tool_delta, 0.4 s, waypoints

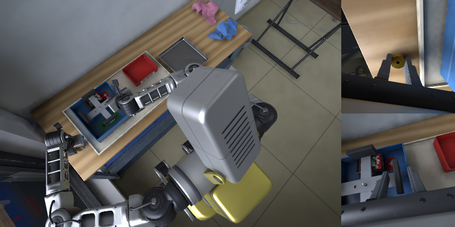R -220 836 377, -50 69 52, 72 0 69, 40. L -380 928 141, 0 100 0, 94 0 35, 27. Base. Camera 1746, 6 94 33, 100 -6 0

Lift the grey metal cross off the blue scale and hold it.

R500500500500500500460 L500500501500500500528 B500500500
